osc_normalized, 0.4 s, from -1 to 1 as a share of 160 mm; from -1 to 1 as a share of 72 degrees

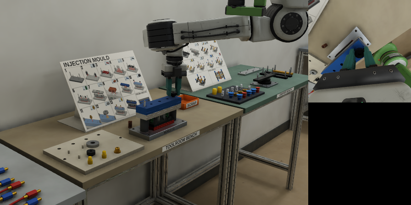R 754 -195 141, 0 0 -100, -76 -65 0, 28. Base. Camera 229 1244 570, 37 -88 -30, -92 -40 2

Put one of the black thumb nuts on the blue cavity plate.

[0.000, 0.000, 0.000, 0.001, 0.000, -0.023, 0.08, 0.000, 0.000, 0.000]
